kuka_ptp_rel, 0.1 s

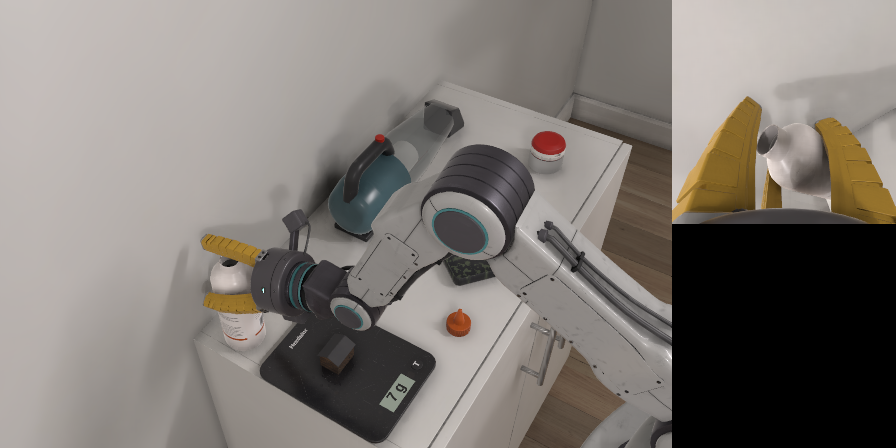R joints -5 48 109 -51 -150, 704 52 952, 96 8 -28, -7 -87 -48, 72. Torso joints 455. Camera 133 517 1768, 42 -55 -72, -82 -56 -5

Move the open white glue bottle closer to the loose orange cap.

PTP_REL {A1 0.00, A2 -0.15, A3 0.03, A4 0.12, A5 0.00}
GRIP(55.1)
